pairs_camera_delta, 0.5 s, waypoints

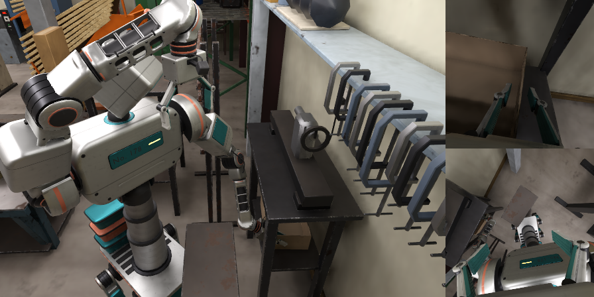R -94 -85 800, 1 82 57, -68 42 -60, 144. L 334 502 1586, 82 46 33, -1 59 -80, 43. Camera 1821, -1 -82 -57

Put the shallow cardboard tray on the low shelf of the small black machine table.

R: position x=+0 y=+0 z=+0 grip=+1 | L: position x=-63 y=-64 z=-46 rotation rx=-0.6 ry=+0.0 rz=+0.9
